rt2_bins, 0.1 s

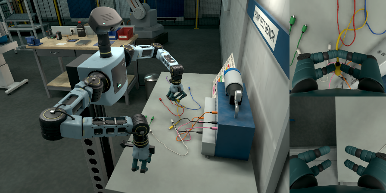R 345 -400 184, 0 0 -100, 1 100 0, 29, tips 19 -22 109, 19 23 109, -19 23 109, -19 -23 109. L 393 225 141, -1 1 -100, 83 56 0, 0, tips 19 5 107, 19 -5 107, -19 -11 107, -19 12 107. Base. Camera 571 -1037 917, -26 83 -50, 96 26 -6

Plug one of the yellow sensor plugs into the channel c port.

0 128 128 128 128 128 128 188 128 128 128 128 128 128 128 128 128 128 128 128 132 130 122 128 128 152 255 128 128 128 128 128 128 128 128 128 128 128 128 128 128 128
